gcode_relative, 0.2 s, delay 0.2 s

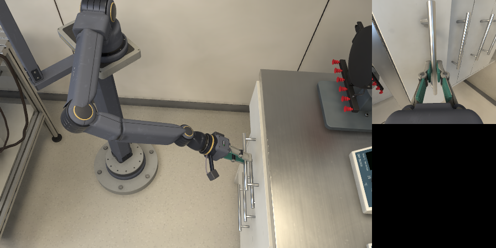R 616 137 805, 61 61 -50, -35 -35 -87, 11. Camera 843 -337 1725, -40 38 -83, 66 75 2

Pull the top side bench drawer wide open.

G91 G1 X-26.0 Y-26.2 Z0.0 A0.0 B0.0 C0.0 S0.0
